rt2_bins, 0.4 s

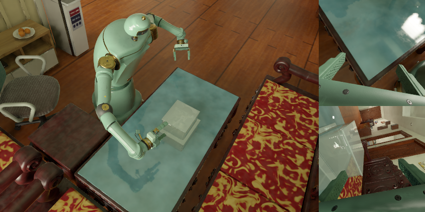R 692 -346 250, 22 97 1, -1 -1 100, 110. L 390 432 117, 49 -50 -71, -71 -70 0, 110. Camera 996 -1026 1354, -30 56 -77, 83 55 8

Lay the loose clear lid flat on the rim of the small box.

1 128 128 128 128 128 128 0 128 128 128 128 128 128 0
